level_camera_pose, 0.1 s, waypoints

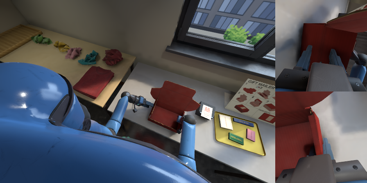R 359 878 257, 13 96 25, 91 -1 -42, 13. L 103 801 368, 86 51 -11, 48 -85 -22, 50. Base. Camera 1662, 0 84 54, 100 0 0
R590720314513596525591499458013 L526700342586551489548415478050 B500500500

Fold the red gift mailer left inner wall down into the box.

R590722315512596525591499458000 L529701341585552489549415478055
